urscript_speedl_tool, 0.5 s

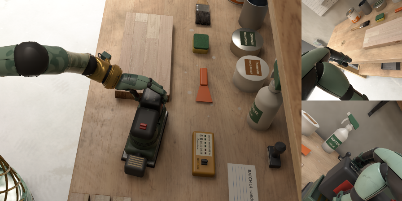R 55 889 644, 49 87 -11, 84 -50 -19, 59, tips 14 4 105, 18 77 106, 4 75 105. L -292 692 847, 0 100 0, -75 0 -66, 81, tips 13 10 103, 18 -89 104, 3 -89 105. Camera 991, 5 81 58, 100 -6 0

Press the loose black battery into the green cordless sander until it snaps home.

speedl(in_tool([-0.002, -0.005, 0.007, 0.04, -0.01, -0.01]), a=5) # right
rq_move(113) # right
set_thumb([-0.001, -0.002, 0.002]) # right
set_index([0.000, 0.000, 0.000]) # right
set_middle([0.000, 0.000, 0.000]) # right
speedl(in_tool([0.000, 0.000, 0.000, 0.00, 0.00, 0.00]), a=5) # left
rq_move(0) # left
set_thumb([0.000, 0.000, 0.000]) # left
set_index([0.000, 0.000, 0.000]) # left
set_middle([0.000, 0.000, 0.000]) # left
